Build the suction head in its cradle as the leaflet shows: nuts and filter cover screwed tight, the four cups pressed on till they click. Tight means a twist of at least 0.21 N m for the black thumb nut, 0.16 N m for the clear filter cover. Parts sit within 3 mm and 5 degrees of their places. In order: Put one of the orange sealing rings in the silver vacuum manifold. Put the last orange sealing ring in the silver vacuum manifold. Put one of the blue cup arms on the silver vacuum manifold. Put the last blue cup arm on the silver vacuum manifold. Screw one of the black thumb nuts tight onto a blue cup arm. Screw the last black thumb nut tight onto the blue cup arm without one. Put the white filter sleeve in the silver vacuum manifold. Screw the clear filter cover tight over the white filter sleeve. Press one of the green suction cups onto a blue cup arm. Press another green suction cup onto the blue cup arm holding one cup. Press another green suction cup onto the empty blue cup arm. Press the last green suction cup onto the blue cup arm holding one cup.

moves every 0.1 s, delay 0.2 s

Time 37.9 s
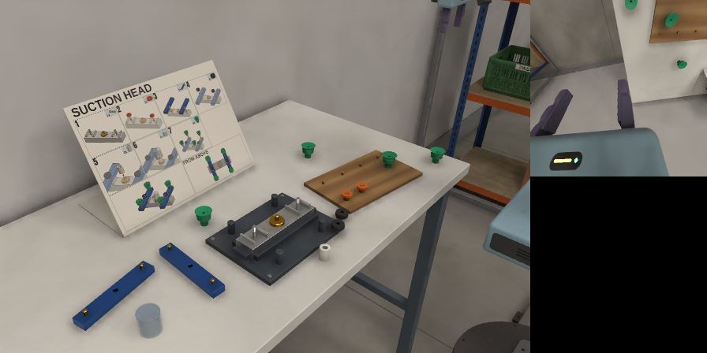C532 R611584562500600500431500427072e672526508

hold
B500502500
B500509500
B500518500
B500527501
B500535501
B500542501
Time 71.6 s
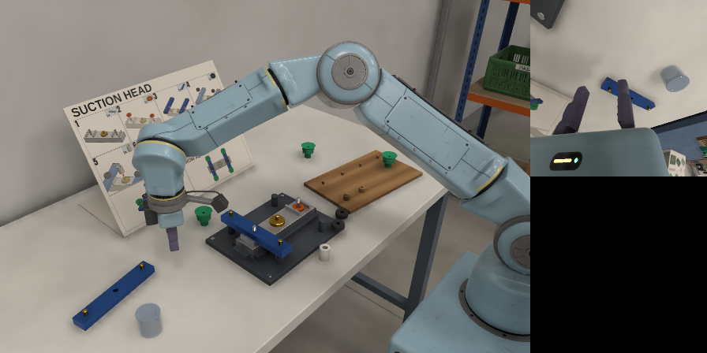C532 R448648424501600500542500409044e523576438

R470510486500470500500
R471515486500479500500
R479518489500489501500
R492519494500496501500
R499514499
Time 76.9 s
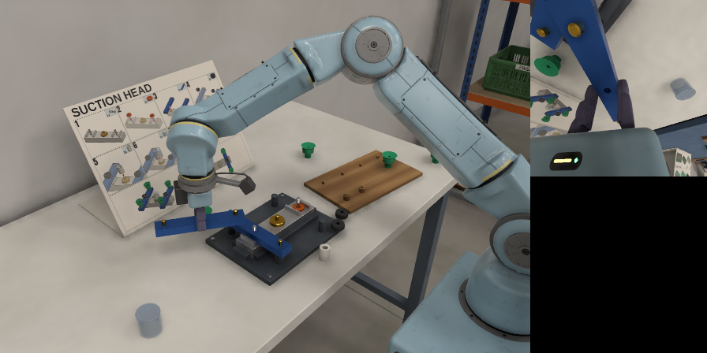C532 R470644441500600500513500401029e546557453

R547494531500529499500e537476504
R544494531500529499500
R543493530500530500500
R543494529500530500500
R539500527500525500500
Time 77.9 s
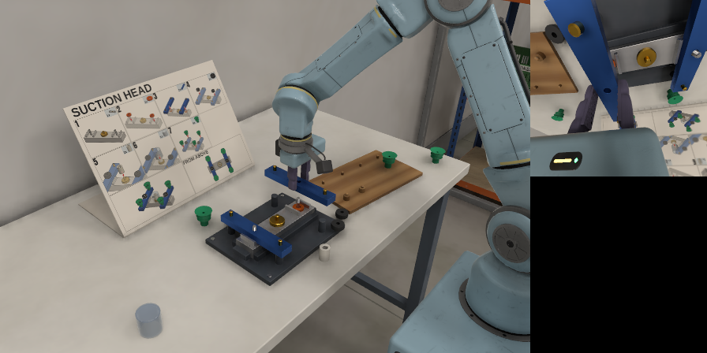C532 R512644470500600500431500428029e573541456

hold
hold
hold
hold
hold
R500504501
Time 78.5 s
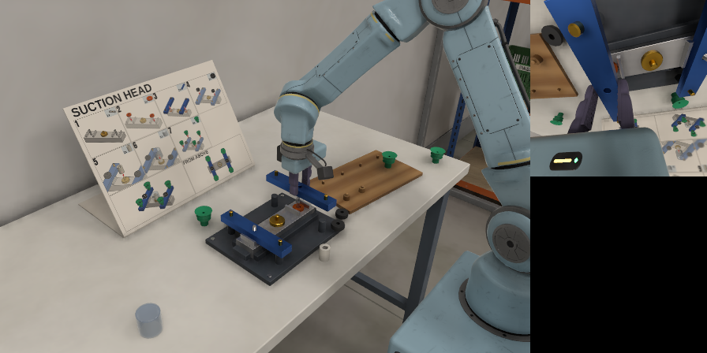C532 R512646470500600500431500428029e572542456

R500508501
R499508501
R499505501
R500503501
R501503500
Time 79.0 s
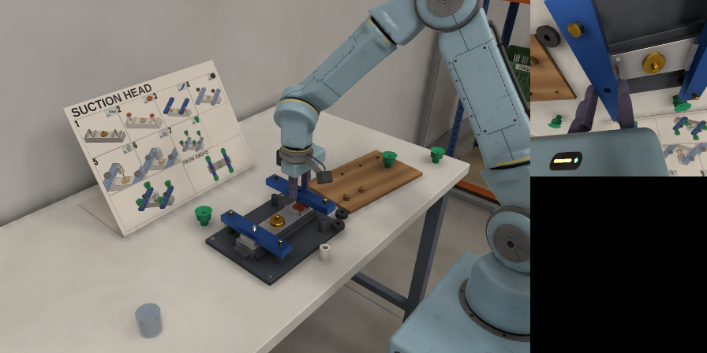C532 R512649470500600500431500428029e571543457

R500503500
R500504500
hold
hold
hold
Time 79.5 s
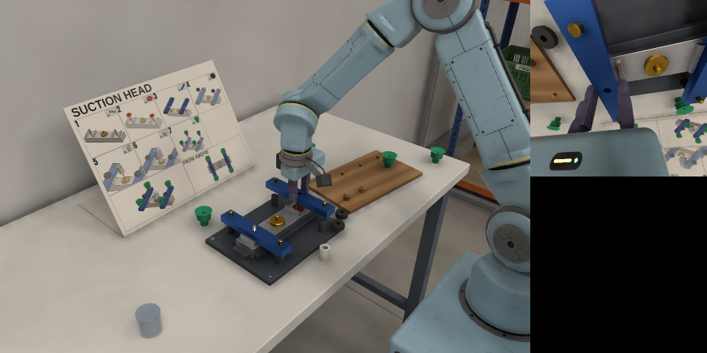C532 R512651470500600500431500428029e570544458

R500504500
R500508499
R500508499
R501505500
R501504500e499503504
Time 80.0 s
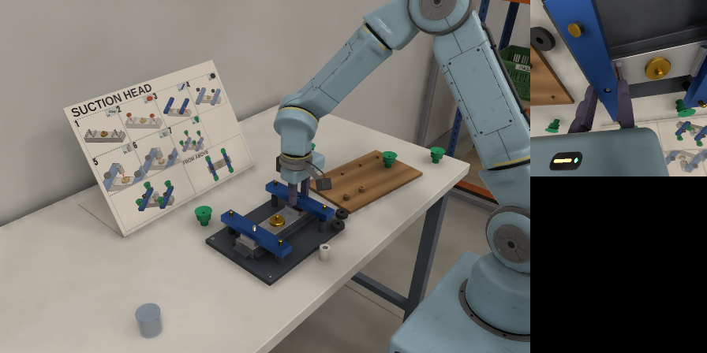C532 R512654470500600500431500428029e569545459

R501504500e499503504
R500503500e498503502
R500502500e498502501
Re499501500
hold
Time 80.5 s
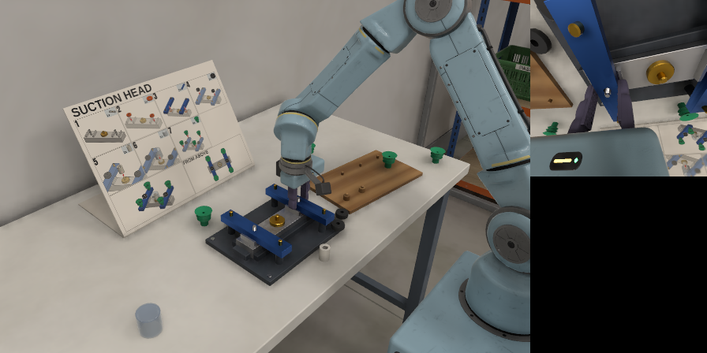C532 R512656470500600500431500428029e568546460

hold
hold
R500500501500500500515
R500500501500500500513
hold
R501500500
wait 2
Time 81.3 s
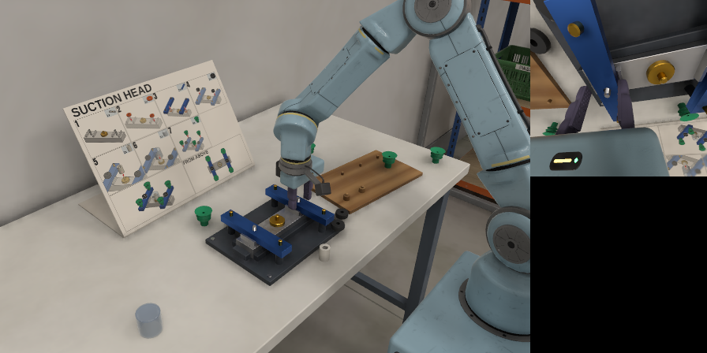C532 R512656470500600500431500428042e568546460

R500495500
R500487499
R505481499501496500500
R514480500501489500500
R521485502500477499500
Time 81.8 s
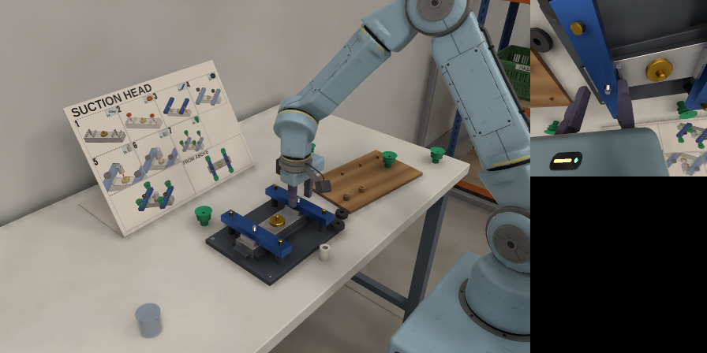C532 R512652470500600500431500427042e571544458

R521494503499462499500
R521501504499453500500
R525503506500451500500e525501515
R529504506500450500500
R530506506500450500500
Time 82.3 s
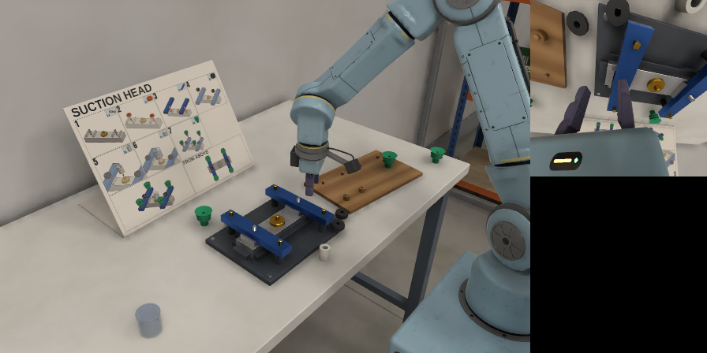C532 R523648472500600500487500401042e583541461

R528507505500450500500
R524506504500450500500
R522509503499456500500
R522513503499466500500
R518517503500478500500e511509513
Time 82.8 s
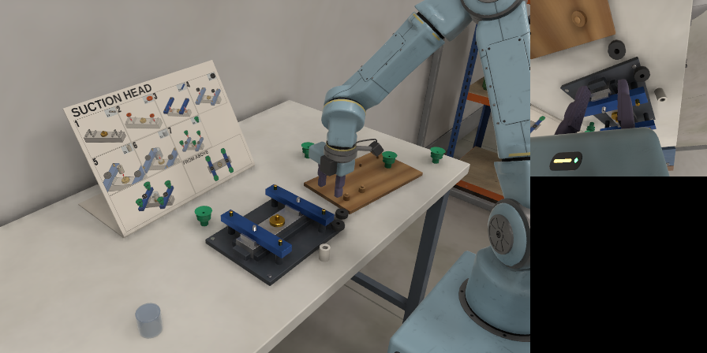C532 R538651474500600500572500431042e596543467

R509519501
R503515500500499500500
R501507499
hold
hold
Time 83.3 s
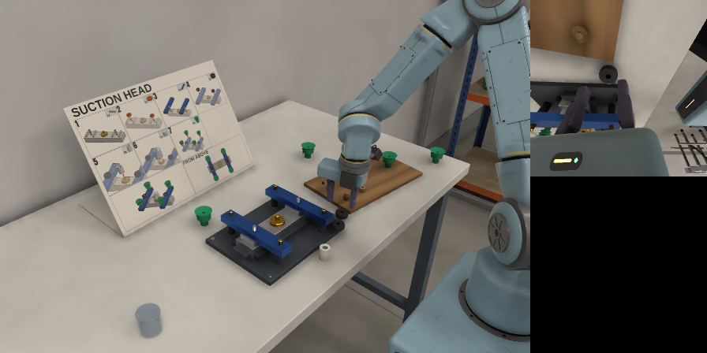C532 R544659475500600500588500452042e597546472

hold
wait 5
R500501501
hold
hold
hold
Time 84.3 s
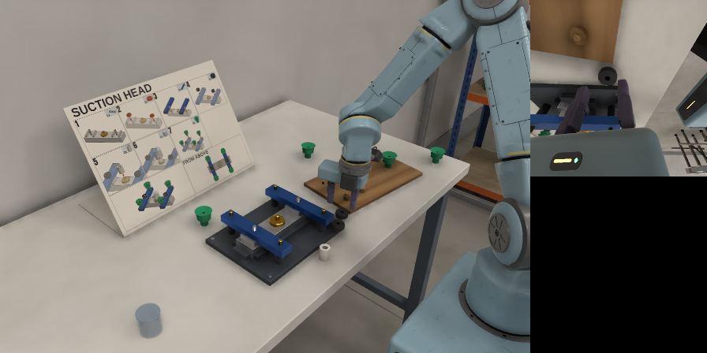C532 R544660475500600500588500452042e597546473

R500505500
R500511499
R500512499
R501510500
R501509501
R500508501
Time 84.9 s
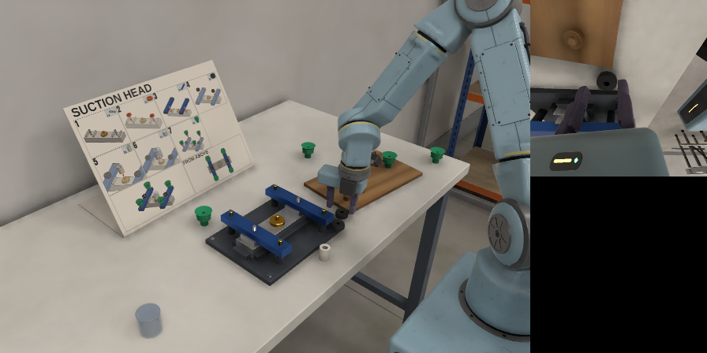C532 R544664475500600500588500452042e594549475

R499505501
R498503501
hold
hold
hold
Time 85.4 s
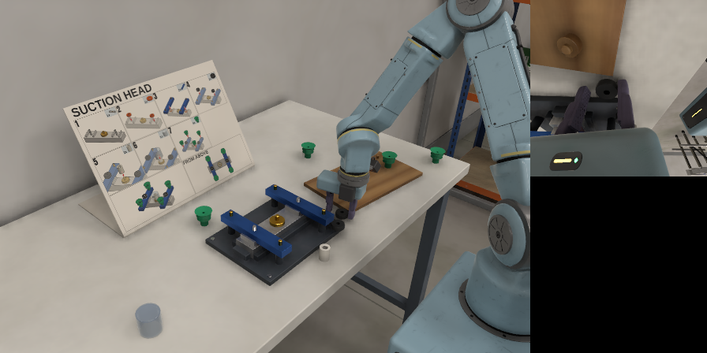C532 R544667475500600500588500452042e593550476

R500500501500500500480
hold
R500500500
hold
hold
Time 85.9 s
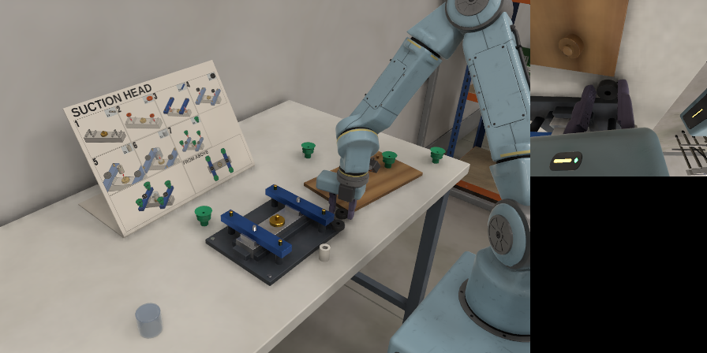C532 R544667475500600500588500452029e593550476

hold
hold
R500500500500500500490
hold
hold
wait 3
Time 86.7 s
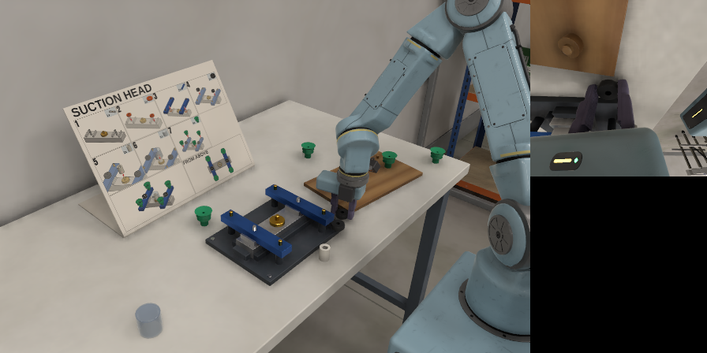C532 R544667475500600500588500452028e593550476

hold
R499492500
R498482500500499500500
R491474501500496500500
R482469501500491500500
R477472499500477500500
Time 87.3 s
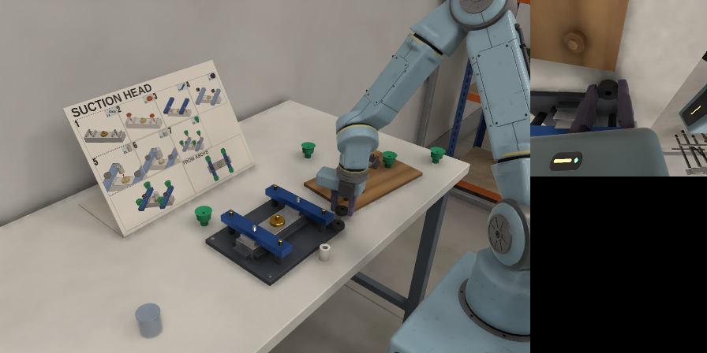C532 R543662475500600500588500453028e595547473

R474474498500462500500e501504506
R470477499500456499500
R467478500500457500500
R467482500500460500500
R471488500500465500500
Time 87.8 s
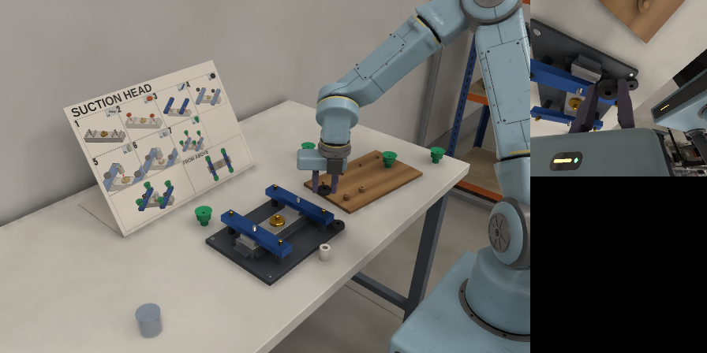C532 R529647475500600500599500510028e594549475

R481502499500480500500
R489512499
R496510500500499500500
R499503500
hold
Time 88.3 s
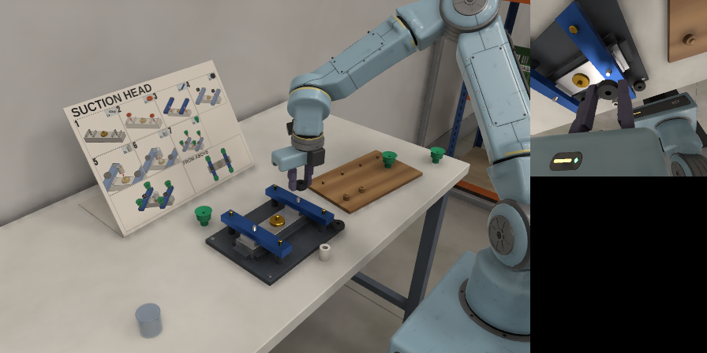C532 R517646475500600500587500549028e587553479

hold
hold
hold
hold
R500505501
R500510501
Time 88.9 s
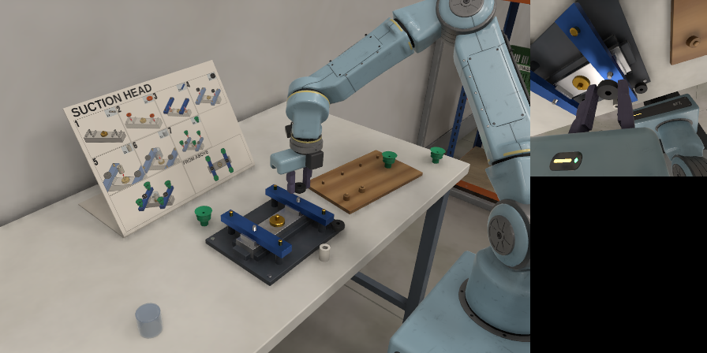C532 R517646475500600500587500549028e587553479

R500510501
R500506500500502500500
R501505499500512500500e499502502
R502506497500523500500e497498496
R502505495500536500500e488483477
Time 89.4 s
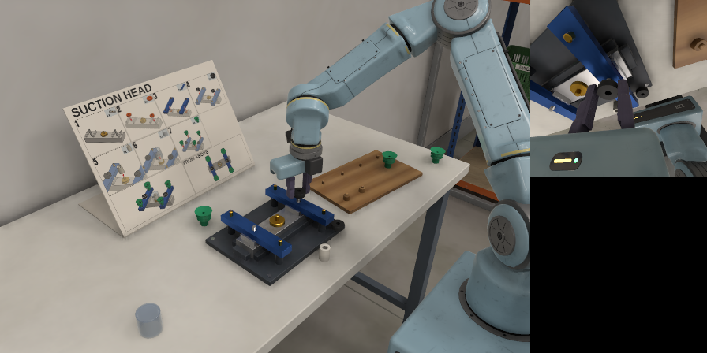C532 R517650475500600500591500542028e586555480

R503504494500547500500e480473462
R502503494500552500500e481478466
R500503494500552499500e486488477
R499503494500552499500
R498503494500553499500
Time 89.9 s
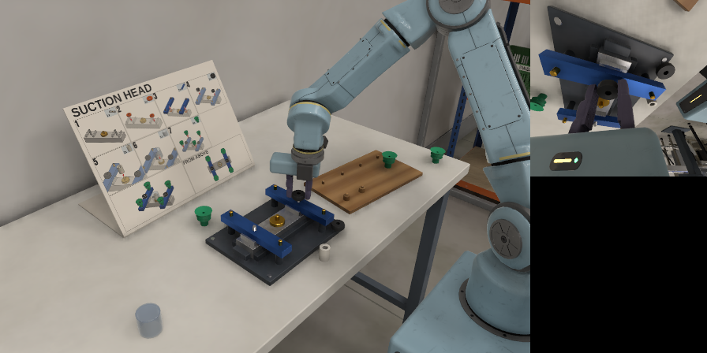C532 R518651472500600500591500460028e578546466

R497503494500556499500
R496503495500557499500
R495502497499557499500
R494502498499558500500
R494502499500559500500
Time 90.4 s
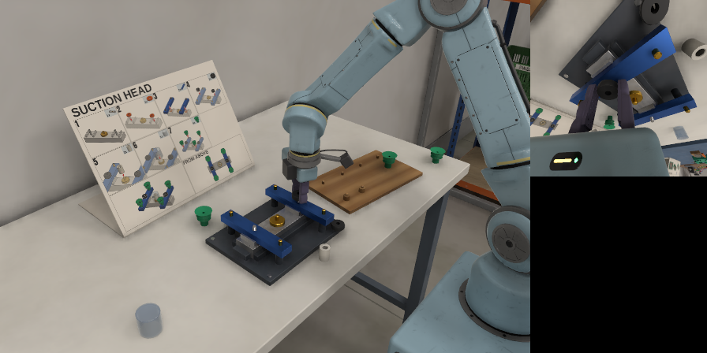C532 R515651469500600500512500401028e572542456

R494502501499559500500
R495502502499558500500
R496502503499558500500e489501491
R496501505499558500500
R497501506499558500500
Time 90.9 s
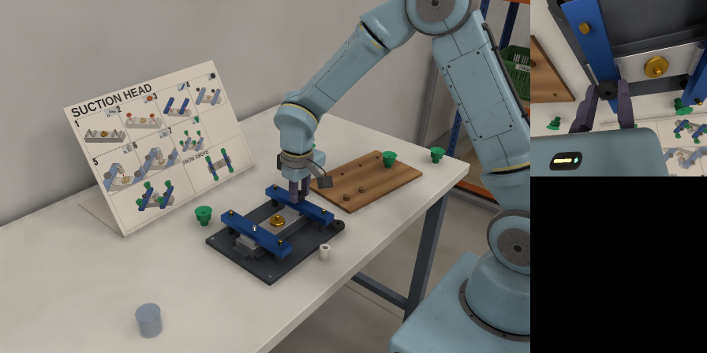C532 R512651470500600500417500444028e564542448

R499501506499558500500
R500501506499558500500
R502502506500558500500
R504501506500558500500
R505501506500558501500
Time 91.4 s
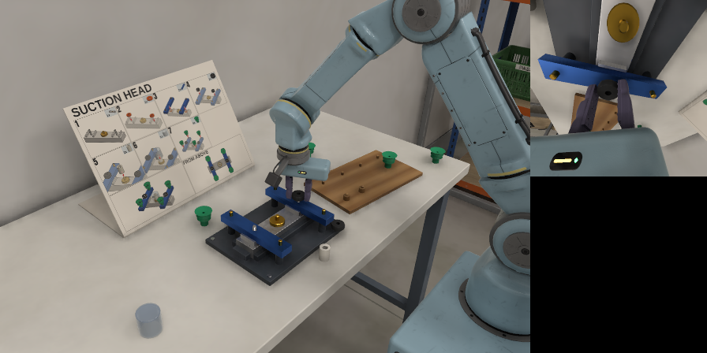C532 R511651474500600500412500548028e558542442

R506501505500557500500
R507501504500557500500e494500489
R508501502500558500500
R509501501500558500500
R509501500500557500500
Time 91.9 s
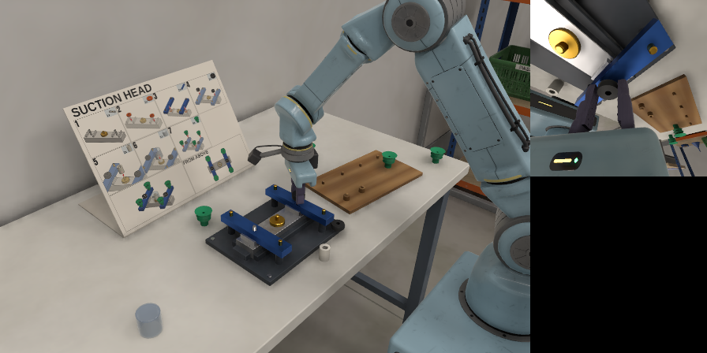C532 R514651477500600500502500600028e554543435

R508502498500557500500
R507502496500557500500
R506502495500551500500
R504503496500539499500e486507480
R503503496500531499500e477514472
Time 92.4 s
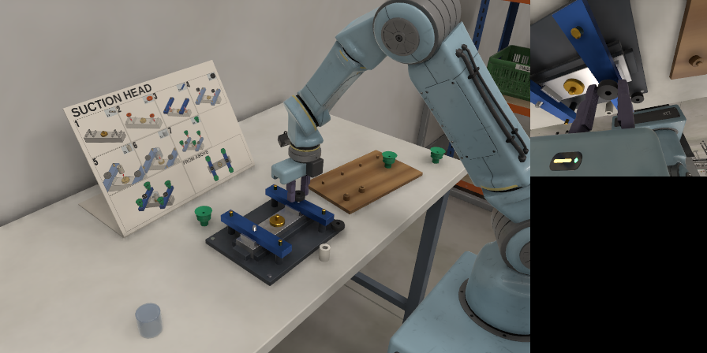C532 R517651475500600500588500548028e548544425

R503503497500529499500e468522463
R502502498500522499500e471522468
R502502499501510499500
hold
hold
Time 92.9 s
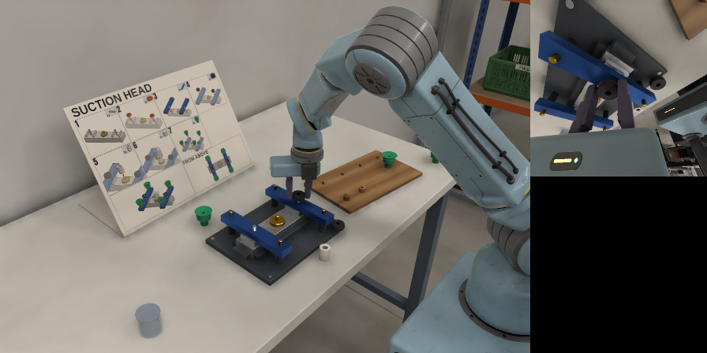C532 R518651474500600500600500505028e537551412

R501502500500500499514
R501502500500500500511
hold
hold
R501500500
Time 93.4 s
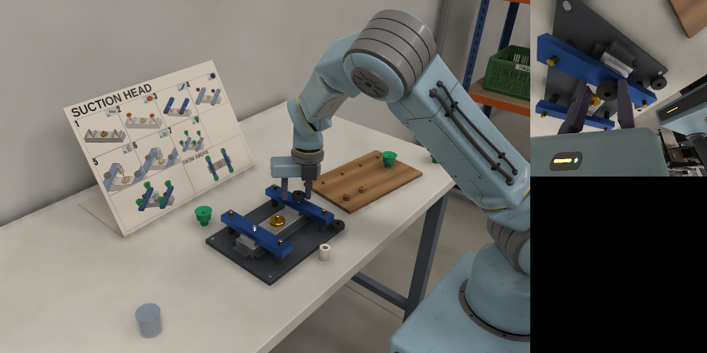C532 R518652474500600500600500505040e537551412

R503500499e497502497
R504499499500497500500e496503495
R501499501500482500500e500500502
R499500505500466500500
R497500507500457500500
R495500507500449500500
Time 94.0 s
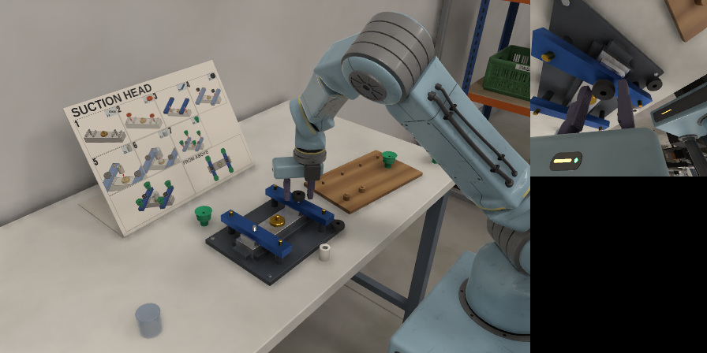C532 R519652474500600500597500523040e538551413

R493500507500444500500
R492500506500442500500
R492500503500442500500
R491499501500440500500
R491500500500441500500
